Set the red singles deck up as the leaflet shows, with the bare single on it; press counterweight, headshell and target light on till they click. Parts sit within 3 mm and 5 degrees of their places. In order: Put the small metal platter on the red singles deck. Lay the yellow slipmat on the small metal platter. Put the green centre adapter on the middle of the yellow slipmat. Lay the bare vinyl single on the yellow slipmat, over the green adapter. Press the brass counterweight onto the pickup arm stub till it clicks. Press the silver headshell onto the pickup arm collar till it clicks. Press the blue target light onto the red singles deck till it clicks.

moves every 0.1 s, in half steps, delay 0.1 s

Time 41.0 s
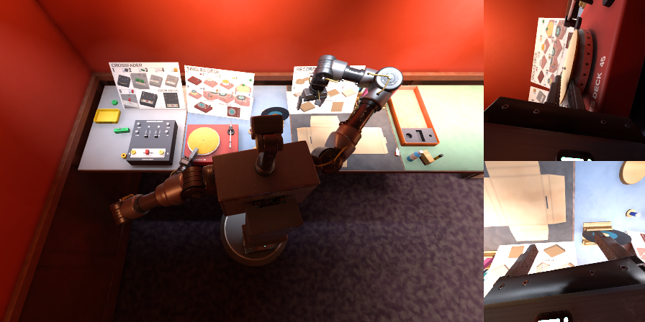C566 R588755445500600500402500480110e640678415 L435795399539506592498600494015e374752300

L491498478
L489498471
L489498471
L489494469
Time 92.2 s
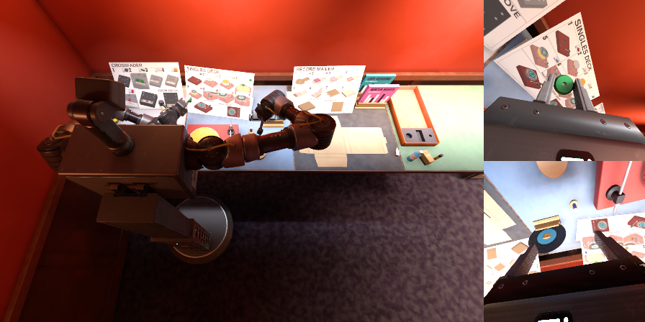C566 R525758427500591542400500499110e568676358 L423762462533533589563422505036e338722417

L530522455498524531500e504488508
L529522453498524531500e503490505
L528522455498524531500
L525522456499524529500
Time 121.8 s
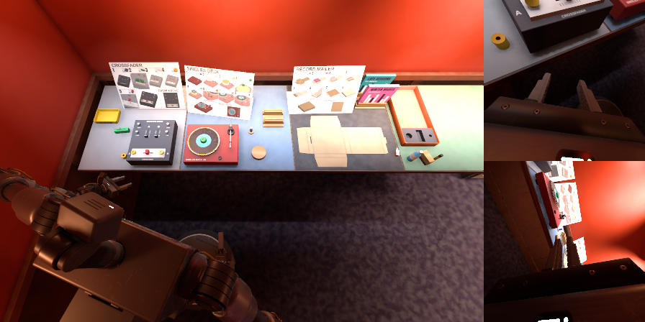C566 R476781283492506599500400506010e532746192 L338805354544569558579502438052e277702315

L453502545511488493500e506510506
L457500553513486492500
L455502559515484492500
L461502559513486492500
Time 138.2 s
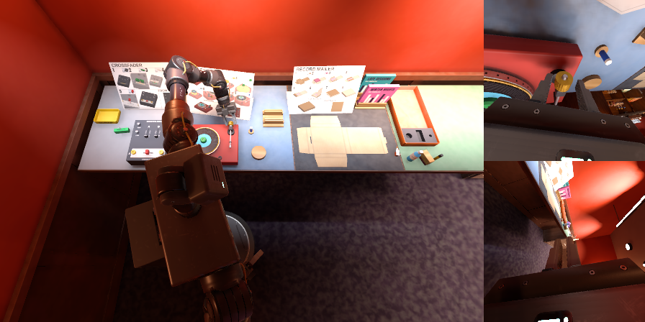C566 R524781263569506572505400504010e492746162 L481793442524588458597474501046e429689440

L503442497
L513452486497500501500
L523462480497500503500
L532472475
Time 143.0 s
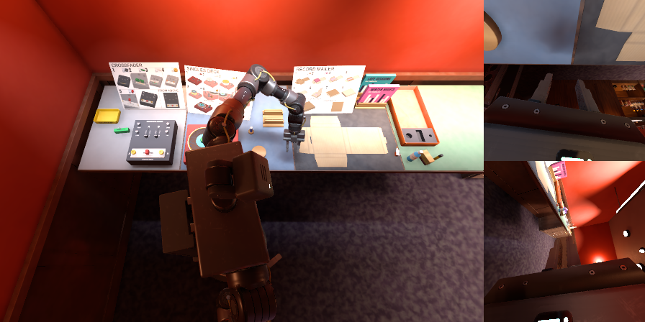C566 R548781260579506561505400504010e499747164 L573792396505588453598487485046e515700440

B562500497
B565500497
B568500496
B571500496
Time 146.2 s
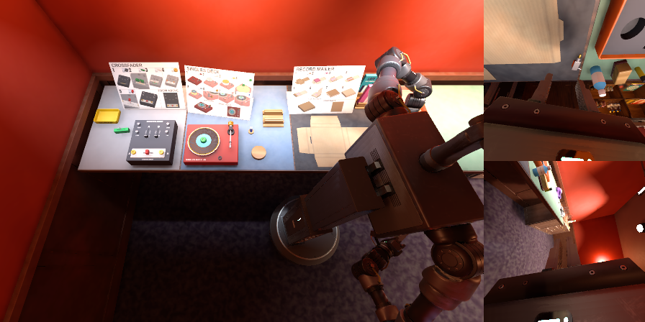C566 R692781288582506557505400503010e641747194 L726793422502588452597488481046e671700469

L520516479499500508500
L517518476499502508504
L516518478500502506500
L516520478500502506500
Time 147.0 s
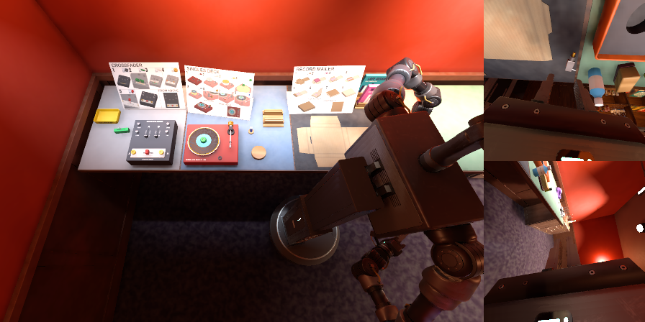C566 R692781287582506557505400503010e641747194 L733801415492587452598497480040e686706459

L517534482498500506500
L511524487
L504510495
hold
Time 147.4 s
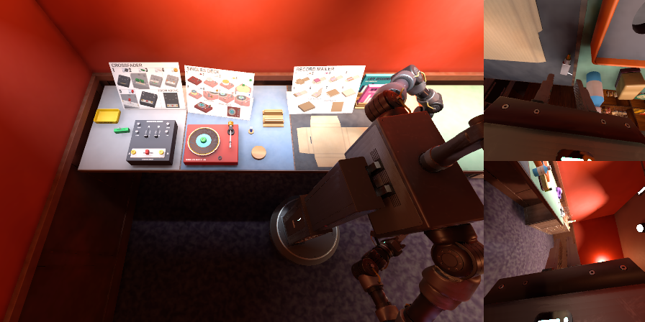C566 R692781287582506557505400503010e641747194 L735806412489586451598500479040e692710452

hold
hold
L499518497503498499500
L498534493
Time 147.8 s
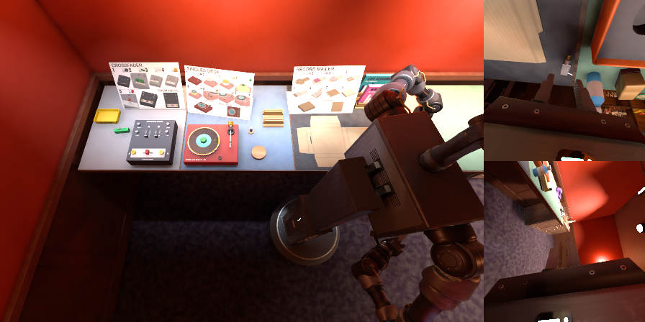C566 R692781288582506557505400503010e641747194 L735806412489586451598500479040e692710452

L498544489
L500542487500498500500
L499538489
L499530491
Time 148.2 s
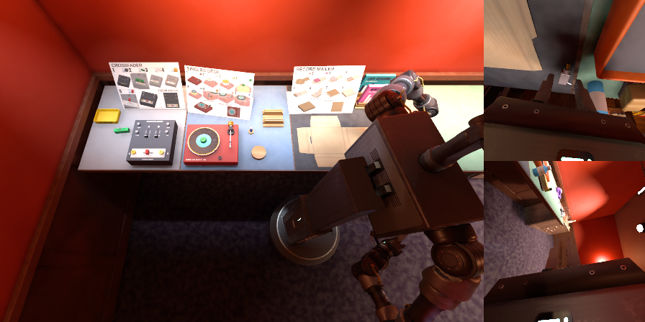C566 R692781287582506557505400503010e641747194 L735814410490587451598500481040e692714449

L497516497
hold
hold
L500500500
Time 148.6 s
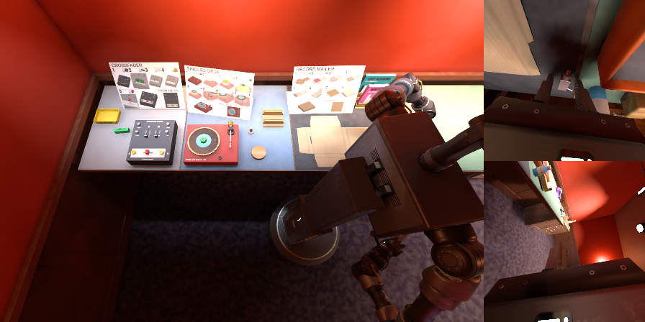C566 R692781287582506557505400503010e641747194 L735817409491587452598500481040e693717448

L500500500500500500460
hold
hold
hold
hold
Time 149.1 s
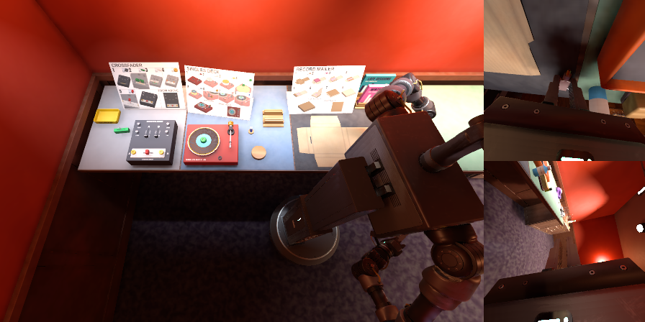C566 R692781287582506557505400503010e641747194 L735817409491587452598500481018e693717448

hold
L500498500
L500484500
L500470500
L500462500
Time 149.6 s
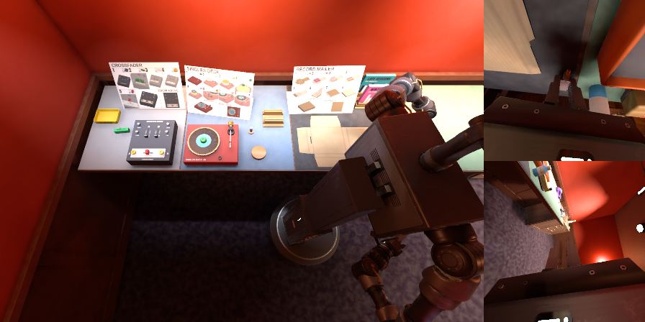C566 R692781287582506557505400503010e641747194 L734817409490587452598500481017e692716448

L500466500
L500478500
hold
hold
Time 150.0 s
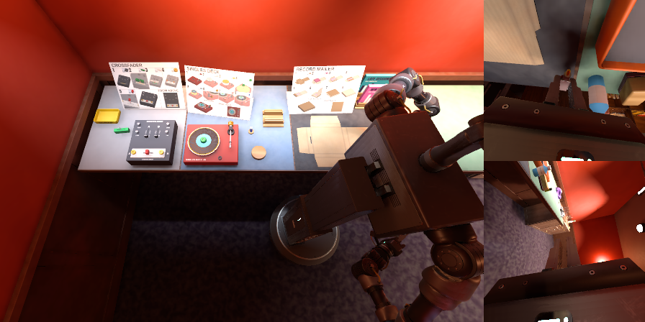C566 R692781287582506557505400503010e641747194 L734810409491587452598500481017e691713451

hold
L485490506
L472480514
L464474519
L466476520
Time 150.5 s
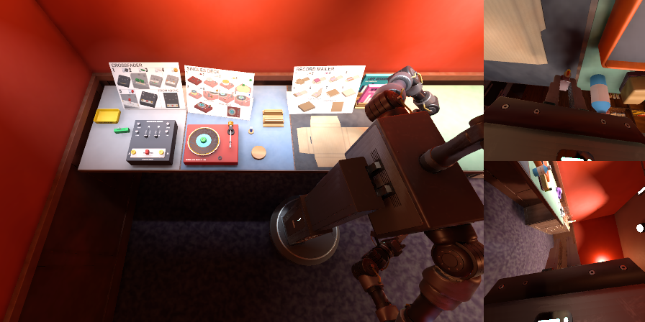C566 R692781287582506557505400503010e641747194 L732808410491587452598500481017e689712454

L468478519
L471478518
L471478516
L471478518
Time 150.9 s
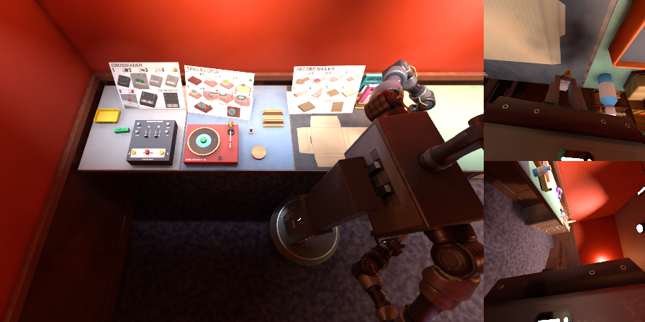C566 R692781288582506557505400503010e641747194 L726804414491587452598500481017e682709460

L468478519e473478525
L468478519
L469478517
L471480518
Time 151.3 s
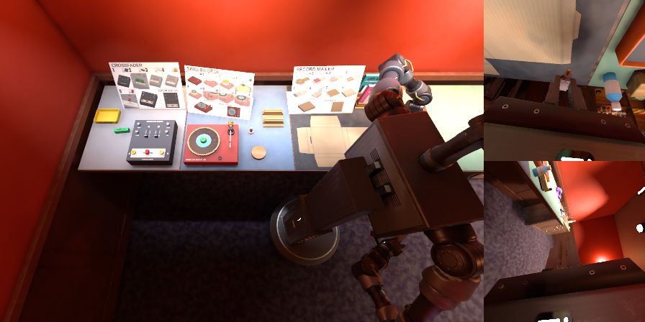C566 R692781288582506557505400503010e641747194 L721800417491587452598500481017e676704465

L471478518
L471478516
L469478517
L469478517
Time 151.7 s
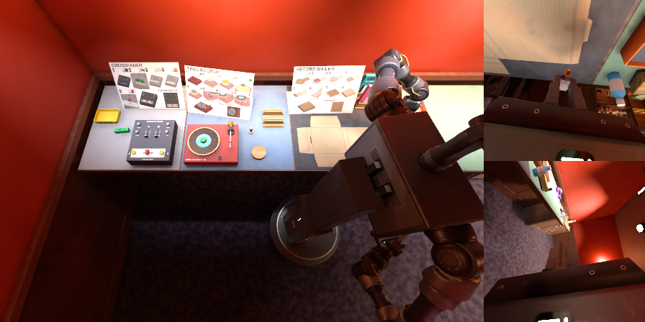C566 R692781287582506557505400503010e641747194 L714795421491587452598500481017e670701469

L479486512
hold
hold
hold
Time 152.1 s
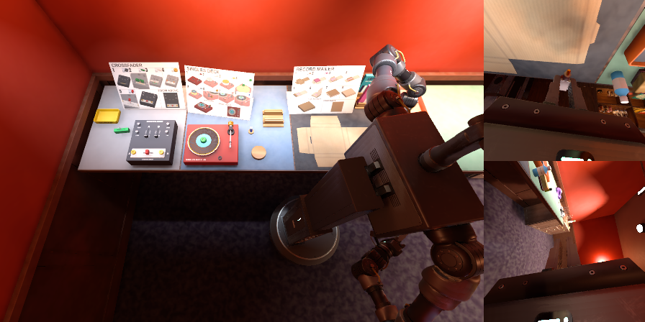C566 R692781288582506557505400503010e641747194 L710792424491587452598500481017e666699472

hold
hold
hold
B496500502
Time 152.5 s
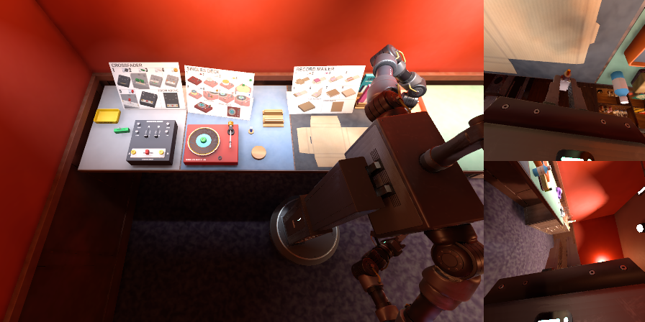C566 R692781287582506557505400503010e641747194 L710792424490587452598500481017e666699472

B490500505
B482500509
B475500514
B467499518
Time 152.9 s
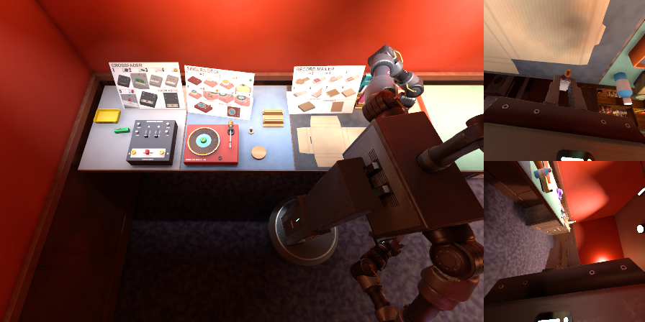C566 R691781288582507558506400503010e639747194 L707793424491587451598501482017e660699471

B460499521
L496498501 B453499524
B449499526
B443498530
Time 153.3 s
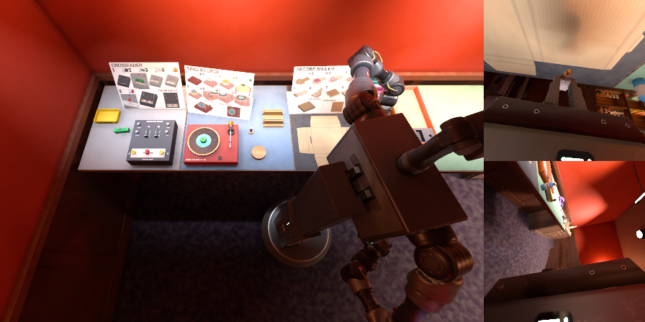C566 R675781288578506563505400504010e630747191 L683793425494587451599500488017e635699470

B439498532
B435498533
B431498534
B429498536
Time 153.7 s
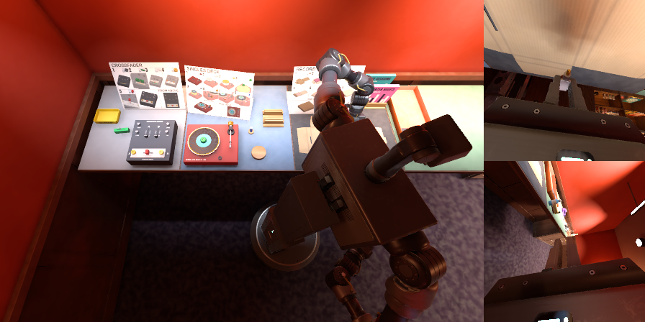C566 R652781287571506570505400504010e617747186 L647792424499587451600500498017e595699464

B428498538
R500500500 B426497539
B426497539
B428497537
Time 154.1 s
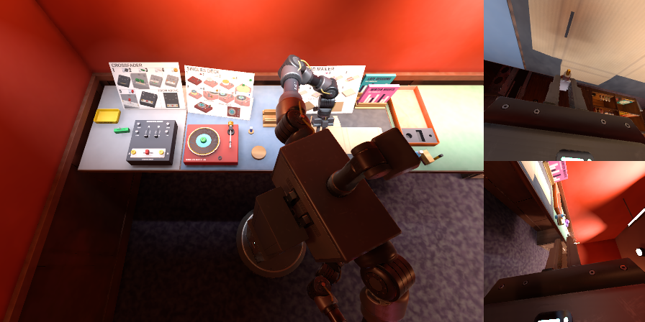C566 R626781283563506577504400505010e602747179 L605792418504587451600500509017e549699452

B429498535
B432498534
B435498533
B438498533
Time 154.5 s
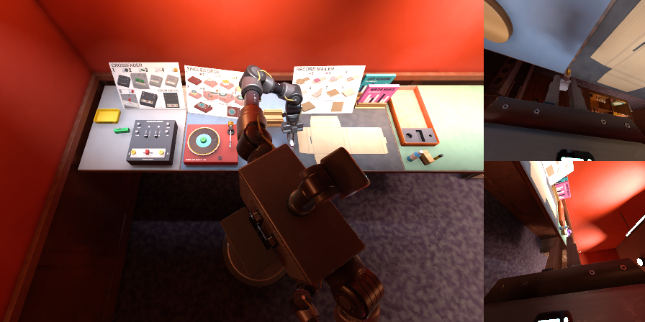C566 R602781276556506583504400505010e588747170 L569792409509587451598500518017e506699436

B443498529
B449498526
B454499523
B460499519
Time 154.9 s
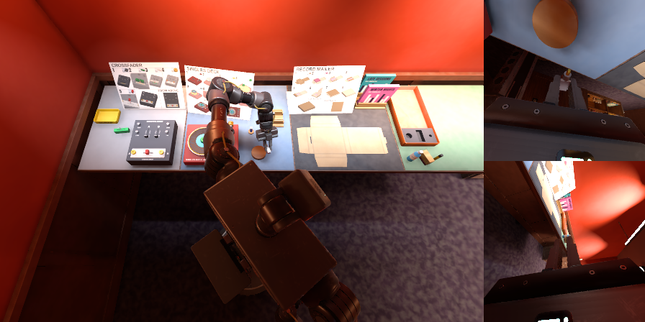C566 R579781268547506588503400505010e578747161 L533792397514587453596500529017e472699419

B467499517
L504500501 B475499513
R502500501 B482499508
B490499504
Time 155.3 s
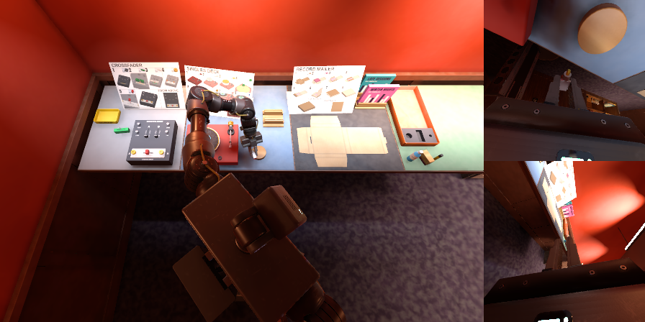C566 R568781262542506591503400505010e572747156 L514792388517587454594500534017e452699408

hold
hold
hold
hold
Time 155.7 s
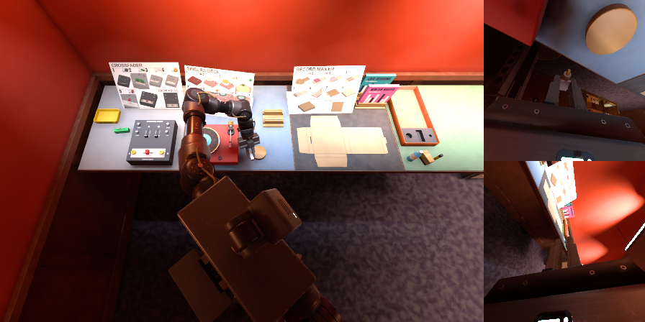C566 R566781261542506591503400505010e570747154 L513792387517587454594500534017e450699406

R498500499
hold
L500500500
hold
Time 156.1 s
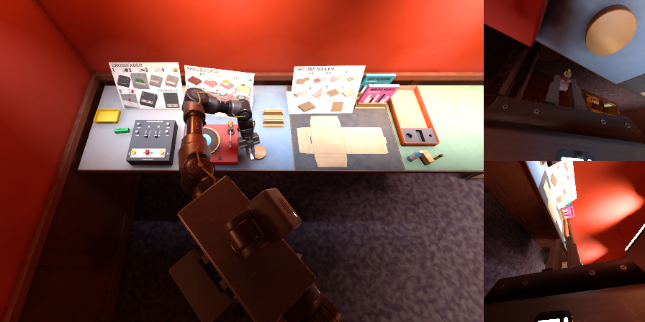C566 R566781261541506591503400506010e571747155 L512792387517587454594500534017e450699406

hold
hold
hold
L479502495500506500500
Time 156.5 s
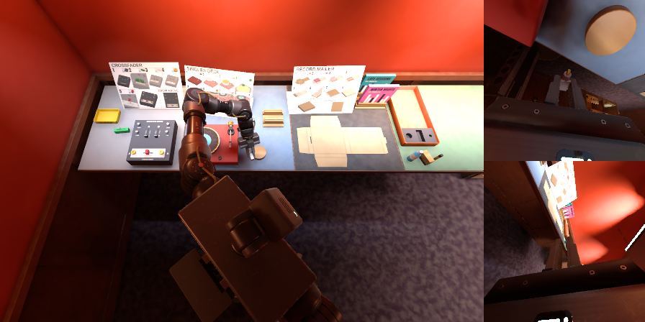C566 R567781261541506591503400506010e571747155 L512792387517587454594500534017e450699406

L457504490497514501500
L448504491497516503500
L453502495497514503500
L455500495499514504500
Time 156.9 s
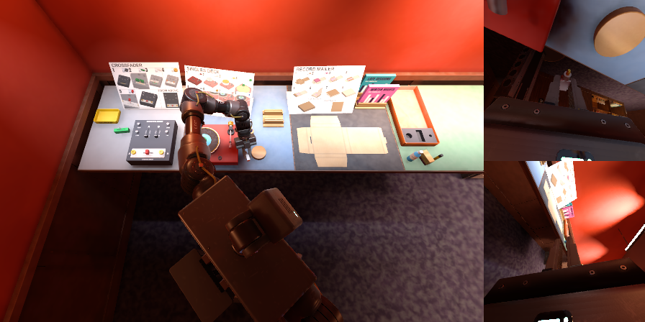C566 R567781261541506591503400506010e571747155 L506793386513587452596501528017e447699405

L458500494499514502500
L458500494499514502500
L460502495497514501500
L460502495497514501500
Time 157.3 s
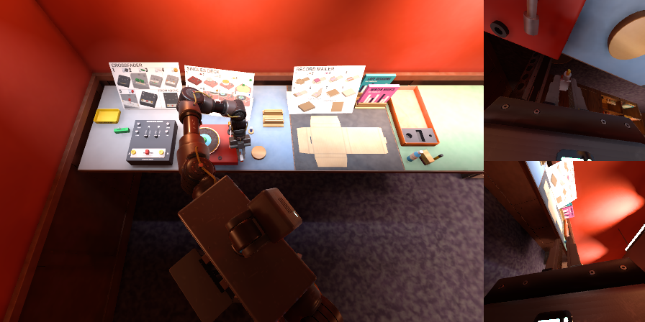C566 R567781261541506591503400506010e571747155 L497793385507586450598503518017e444697405

L459502497498514499500
L458502499501512498500
L460504499501512498500
L461504502503512499500
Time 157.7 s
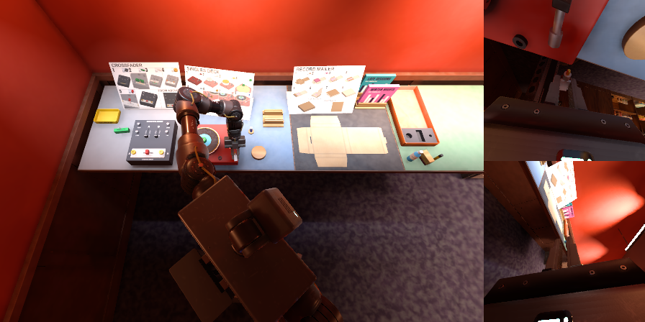C566 R567781261541506591503400506010e571747155 L489793385502586449600503509017e441697404

L466506507503510497500
L476506521501506496500
L485508533501504498500
L494506525
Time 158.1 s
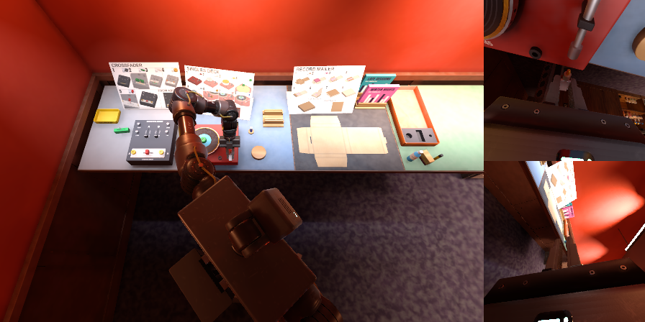C566 R567781261541506591503400506010e571747155 L482795386501586450600501503017e437696403

hold
hold
hold
hold
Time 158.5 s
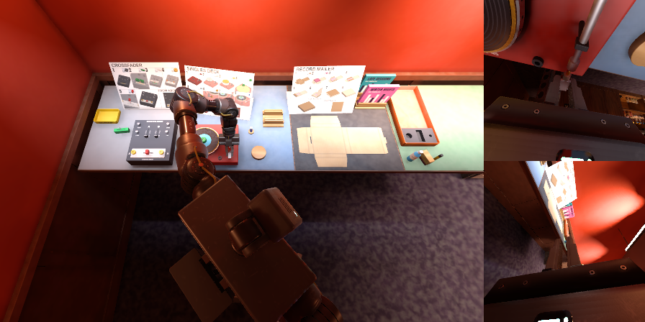C566 R567781261541506591503400506010e571747155 L481795390500587450600501501017e438696404

L500500500501500498500
L501500504
L501498509
L502498513502500501500
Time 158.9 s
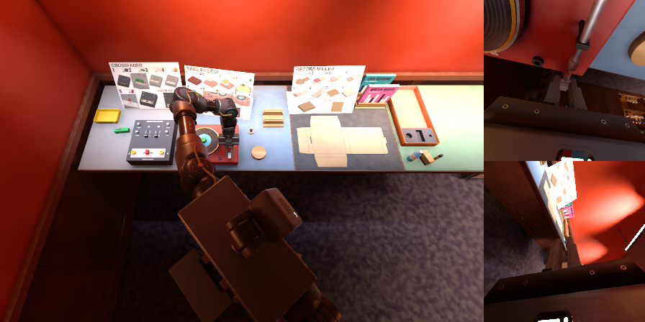C566 R567781261541506591503400506010e571747155 L481795390501587450600500501017e438696404

L501498511
L499498508
L501496504
hold
